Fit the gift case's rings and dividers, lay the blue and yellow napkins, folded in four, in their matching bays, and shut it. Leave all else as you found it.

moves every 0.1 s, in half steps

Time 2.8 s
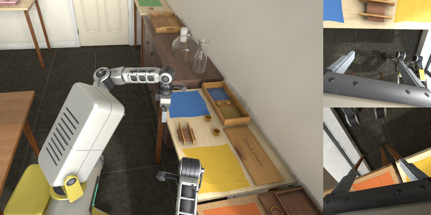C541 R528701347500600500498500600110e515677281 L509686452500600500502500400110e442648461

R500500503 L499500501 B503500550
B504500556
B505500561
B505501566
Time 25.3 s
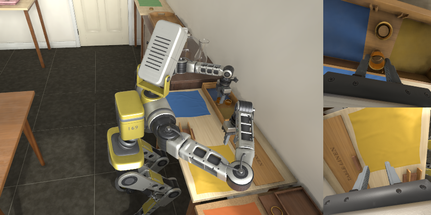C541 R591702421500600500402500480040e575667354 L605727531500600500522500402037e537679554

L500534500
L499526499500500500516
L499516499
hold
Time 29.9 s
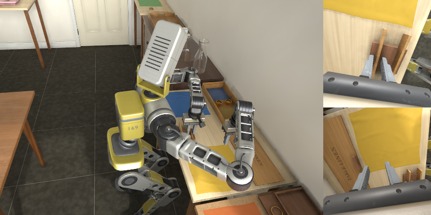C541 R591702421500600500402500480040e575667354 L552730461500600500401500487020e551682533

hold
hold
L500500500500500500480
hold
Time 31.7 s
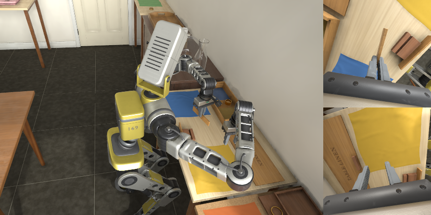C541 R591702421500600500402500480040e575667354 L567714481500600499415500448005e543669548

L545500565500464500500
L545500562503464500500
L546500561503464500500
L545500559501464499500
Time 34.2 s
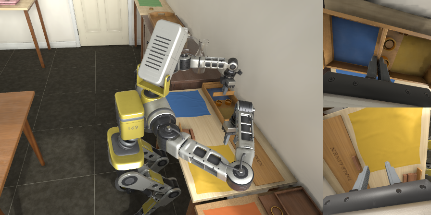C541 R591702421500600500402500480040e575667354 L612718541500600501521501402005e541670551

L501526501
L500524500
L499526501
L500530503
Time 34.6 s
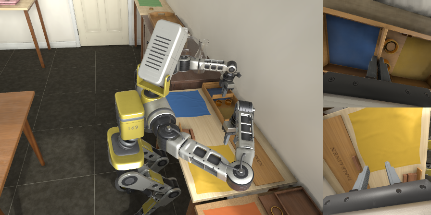C541 R591702421500600500402500480040e575667354 L612724541500600500522500403005e541673551

L500534503
L499534501
L499522501
hold
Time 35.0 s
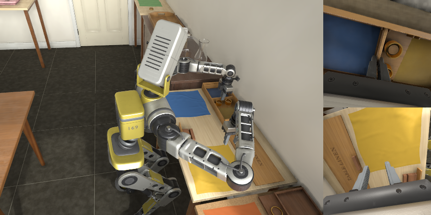C541 R591702421500600500402500480040e575667354 L612730541501600500522500402005e540676551

hold
L500502500500500500515
L500502500500500500512
L500500500
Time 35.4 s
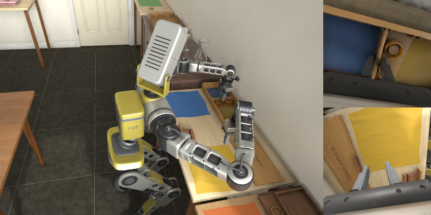C541 R591702422500600500402500480040e575667354 L612730541500600500522500402018e540676551

hold
L499492499
L496460493500502500500
L489430485500508500500
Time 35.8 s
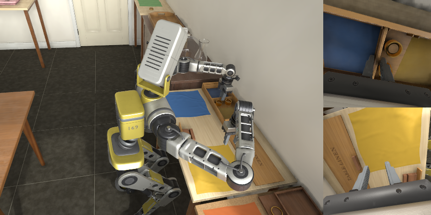C541 R591702422500600500402500480040e575667354 L612727541500600500521500402017e540675552

Re500502500 L472440466500520500500e486468518
L455468449500530500504
L445490439501536501500
L443498436499538501500
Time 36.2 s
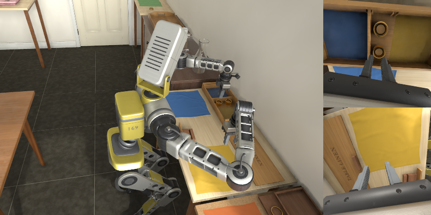C541 R591702422500600500402500480040e575667354 L603718531501600501502501400021e536671557

L443500436499540501500
L442500439499540501504
L444500437499538501500
L445502436499538501500e497500503
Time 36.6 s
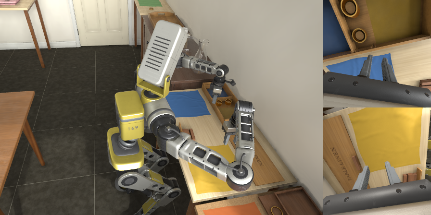C541 R591702421500600500402500480040e575667354 L591718518501600500473500404025e532672560

L447500435501538501500e500496500
L448500433501538501503e506498495
L448498436499538501500e506498495
L445496442499538501500
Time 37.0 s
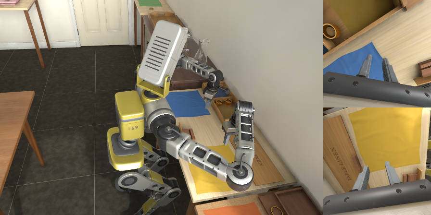C541 R591702421500600500402500480040e575667354 L579718504500600500446500416028e533671559

L444496440500538500500
L443498436500538500504
L444500435499538501500
L445500436499538501500
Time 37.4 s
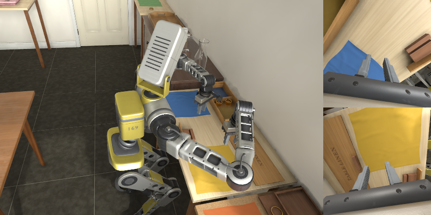C541 R591702421500600500402500480040e575667354 L567717490501600500425500434032e537671555

L445502436500538500500
L444502435500538500504
L445500436500538503500
L445498436500538503500
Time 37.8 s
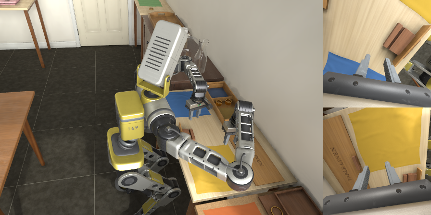C541 R591702421500600500402500480040e575667354 L555717476500600500409500459036e544671547

L444502435500538500500
L443510436499536499500
L448524442500528500500e530506441
L457534449499518501505e524508446
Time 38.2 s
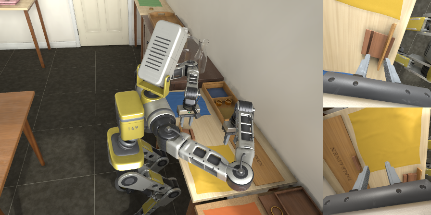C541 R591702421500600500402500480040e575667354 L543720463501600500401501483036e551672534

L475524469499510501500e513506467
Le503506489
L500500500500500500497
hold
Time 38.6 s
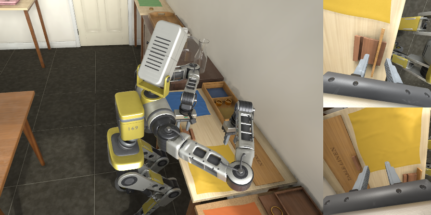C541 R591702422500600500402500480040e575667354 L540723459500600500401500488038e552673530

hold
hold
hold
L501514499
L500528497500500500491
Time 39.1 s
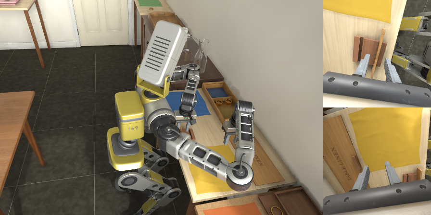C541 R591702421500600500402500480040e575667354 L540724459500600500401500487038e552673530

L500532497
L500528500500500500491
L501518501
L500510500
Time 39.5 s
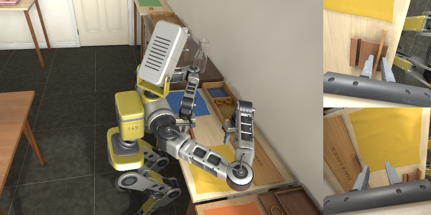C541 R591702421500600500402500480040e575667354 L540730459500600500401500488020e552677530

hold
hold
L500500500500500500480
hold
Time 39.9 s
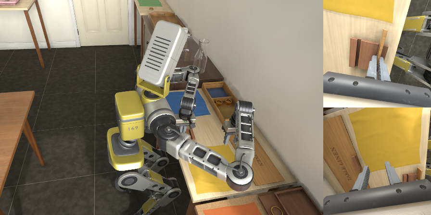C541 R591702421500600500402500480040e575667354 L540730459500600500401500487005e552677530

hold
hold
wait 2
L499470501
L501440504
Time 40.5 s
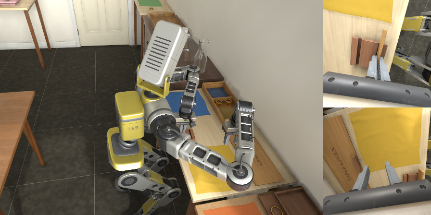C541 R591702421500600500402500480040e575667354 L540726459500600500401500487005e552676530

L512424513500492500500
L526428523500482500500
L540454536500472500500
L553482544500466500500
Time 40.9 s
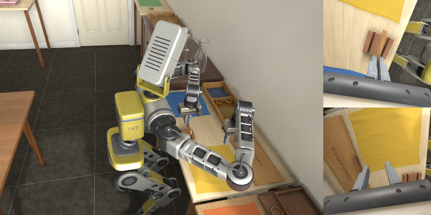C541 R591702421500600500402500480040e575667354 L546714465500600500404500472005e550668535

L558496550500464500500
L557498551500464500500
L555500553500464500500
L556500554500464500500
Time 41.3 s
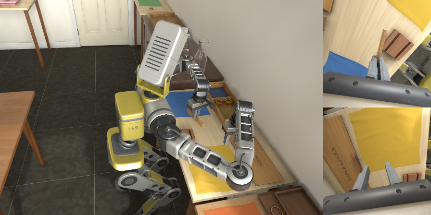C541 R591702421500600500402500480040e575667354 L559713476500600499415500447005e545669545

L558500553501464499500
L555500550501464499500
L555502550500464500500
L554500551500464500500
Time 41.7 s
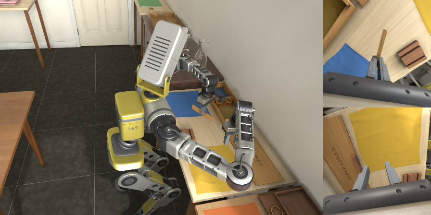C541 R591702421500600500402500480040e575667354 L571714487500600500432499426005e541670551

L555500550501464499500e489494512
L557498548501464499500e491494511
L555500550500464500500e492498509
L554500551500464500500e496496504
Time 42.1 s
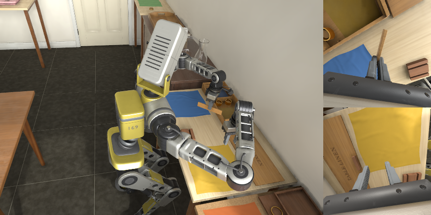C541 R591702422500600500402500480040e575667354 L583714498499600500455499411005e539669553

L555500550501464499500
L555500550501464499500
L555498550500464500500
L554500548500464500500
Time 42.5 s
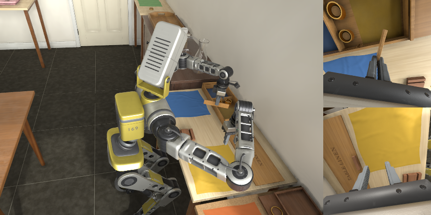C541 R591702422500600500402500480040e575668354 L595714509499600500481500402005e539669553

L555500550501464499500
L557500551500464497500
L555502550500464497500
L552506550501466499500
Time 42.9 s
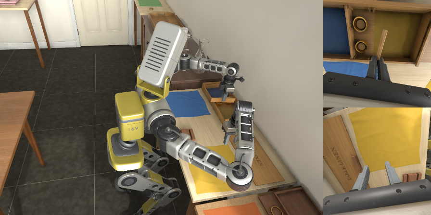C541 R591702422500600500402500480040e575668354 L607714520500600500508500400005e542669550

L549516542500470500500e520498474
L543522534500478500500
L527518519501488499500
hold
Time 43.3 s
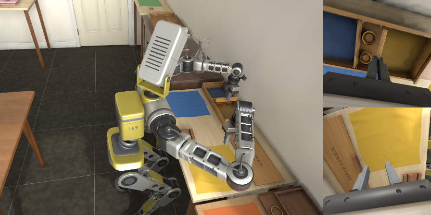C541 R591702421500600500402500480040e575667354 L614717525499600500522500402005e545669544

L500500500
hold
L500502500
L507510502
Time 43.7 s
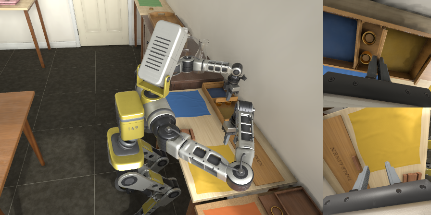C541 R591702421500600500402500480040e575667354 L615718526500600500522500402005e545669544

L512520505
L511524503
L504524502
L501526501
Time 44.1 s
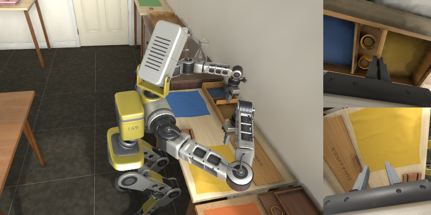C541 R591702421500600500402500480040e575667354 L616723526500600500522500402005e546672543

L500532500
L500534500
L500532500
L500520500
